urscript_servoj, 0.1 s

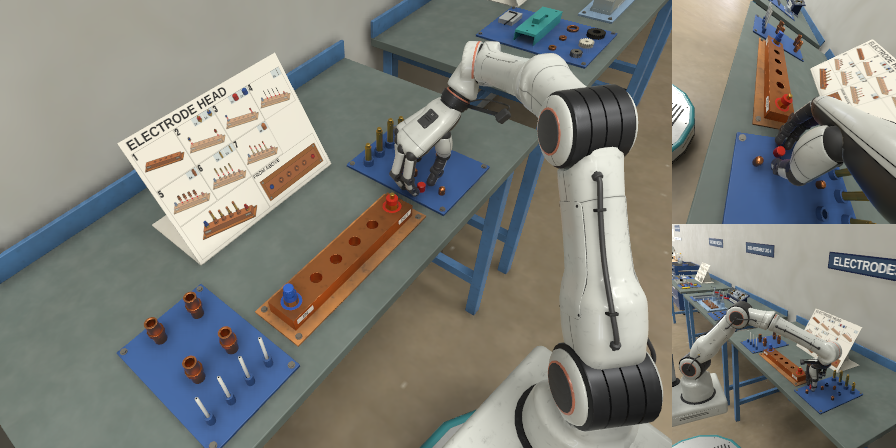R joints 35 34 79 6 97 -147, 593 -229 22, 0 0 -100, 32 95 0, 27, tips 21 42 177, 34 91 178, 9 91 178, -14 57 94, -30 55 85. Torso joints 408. Base. Camera 46 449 826, 54 -41 -73, -66 -75 -7
servoj([0.6171, 0.6014, 1.3742, 0.1050, 1.6987, -2.5623])
rq_move(204)
set_thumb([0.021, 0.042, 0.177])
set_index([0.034, 0.091, 0.178])
set_middle([0.009, 0.091, 0.178])
set_ring([-0.014, 0.057, 0.094])
set_little([-0.030, 0.055, 0.085])
set_torso([0.408])
set_base([0.000, 0.000, 0.0000])

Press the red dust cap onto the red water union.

servoj([0.6176, 0.6008, 1.3781, 0.1079, 1.6931, -2.5639])
rq_move(203)
set_ring([-0.014, 0.057, 0.093])
set_little([-0.030, 0.055, 0.084])
set_base([0.000, 0.000, -0.0003])
